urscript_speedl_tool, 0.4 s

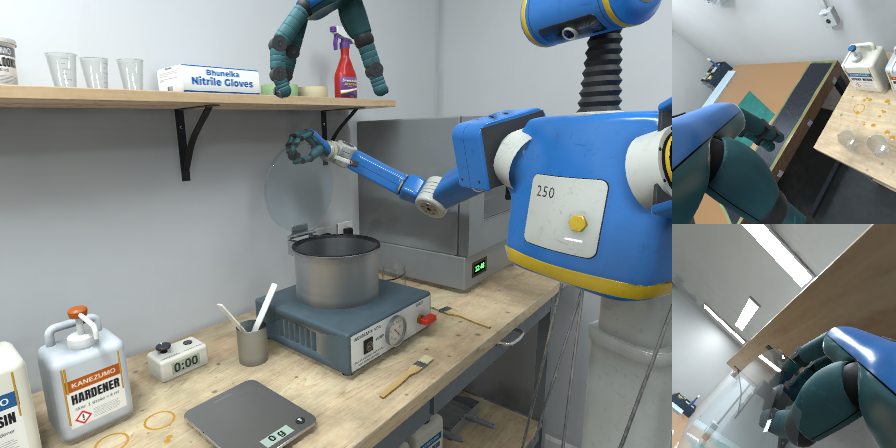R -119 63 1249, -63 42 -65, -28 -91 -32, 18, tips 16 30 124, 24 66 125, 4 60 124. L -2 -49 512, 0 100 0, 93 0 38, 96, tips 15 12 123, 21 -106 124, 4 -106 125. Base. Camera 549, -1 21 98, 100 4 0

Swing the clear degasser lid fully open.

speedl(in_tool([-0.017, -0.004, 0.001, 0.00, 0.04, 0.08]), a=5) # right
rq_move(246) # right
set_thumb([0.000, 0.000, 0.000]) # right
set_index([0.000, 0.000, 0.000]) # right
set_middle([0.000, 0.000, 0.000]) # right
speedl(in_tool([0.000, 0.000, 0.000, 0.00, 0.00, 0.00]), a=5) # left
rq_move(0) # left
set_thumb([0.000, 0.000, 0.000]) # left
set_index([0.000, 0.000, 0.000]) # left
set_middle([0.000, 0.000, 0.000]) # left
set_base([0.000, 0.000, 0.000])
